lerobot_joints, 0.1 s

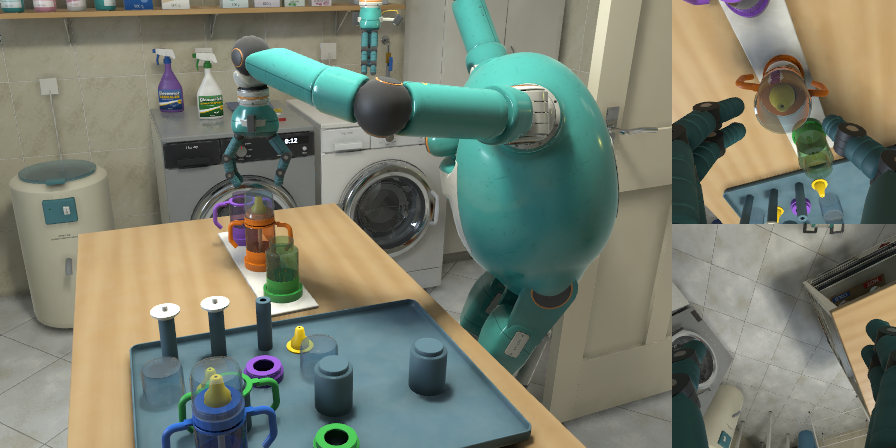R joints 0 136 38 107 138 -92 -51, 336 -284 338, 0 0 -100, 0 100 0, 126, tips 0 -75 146, 12 74 147, -12 74 147. L joints 97 63 -65 81 -83 101 -140, 539 263 195, -1 0 -100, -100 0 1, 63, tips 0 41 145, 12 -40 147, -12 -40 147. Torso joints 468. Base. Camera 300 1451 580, 7 -93 -37, -100 -7 0
{"right_j1.pos": 0.2, "right_j2.pos": 135.7, "right_j3.pos": 38.3, "right_j4.pos": 106.9, "right_j5.pos": 138.2, "right_j6.pos": -92.4, "right_j7.pos": -51.0, "right_grip.pos": 100, "right_thumb_x.pos": 0.0, "right_thumb_y.pos": -74.9, "right_thumb_z.pos": 145.6, "right_index_x.pos": 11.5, "right_index_y.pos": 73.6, "right_index_z.pos": 146.7, "right_middle_x.pos": -11.5, "right_middle_y.pos": 73.6, "right_middle_z.pos": 146.7, "left_j1.pos": 97.1, "left_j2.pos": 63.3, "left_j3.pos": -65.0, "left_j4.pos": 81.1, "left_j5.pos": -83.1, "left_j6.pos": 100.9, "left_j7.pos": -139.6, "left_grip.pos": 50, "left_thumb_x.pos": 0.0, "left_thumb_y.pos": 40.6, "left_thumb_z.pos": 145.0, "left_index_x.pos": 11.5, "left_index_y.pos": -39.9, "left_index_z.pos": 146.7, "left_middle_x.pos": -11.5, "left_middle_y.pos": -40.0, "left_middle_z.pos": 146.8, "t1.pos": 467.8, "forward.pos": 0.0, "left.pos": 0.0, "turn_left.pos": 0.0}

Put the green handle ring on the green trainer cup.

{"right_j1.pos": 0.1, "right_j2.pos": 135.9, "right_j3.pos": 38.3, "right_j4.pos": 107.0, "right_j5.pos": 138.3, "right_j6.pos": -92.3, "right_j7.pos": -50.9, "right_grip.pos": 100, "right_thumb_x.pos": 0.0, "right_thumb_y.pos": -74.9, "right_thumb_z.pos": 145.6, "right_index_x.pos": 11.5, "right_index_y.pos": 73.6, "right_index_z.pos": 146.7, "right_middle_x.pos": -11.5, "right_middle_y.pos": 73.6, "right_middle_z.pos": 146.8, "left_j1.pos": 97.0, "left_j2.pos": 63.4, "left_j3.pos": -65.0, "left_j4.pos": 81.2, "left_j5.pos": -83.1, "left_j6.pos": 100.8, "left_j7.pos": -139.7, "left_grip.pos": 50, "left_thumb_x.pos": 0.0, "left_thumb_y.pos": 40.8, "left_thumb_z.pos": 145.0, "left_index_x.pos": 11.5, "left_index_y.pos": -39.8, "left_index_z.pos": 146.8, "left_middle_x.pos": -11.5, "left_middle_y.pos": -39.9, "left_middle_z.pos": 146.9, "t1.pos": 467.8, "forward.pos": -0.3, "left.pos": 1.3, "turn_left.pos": 0.0}
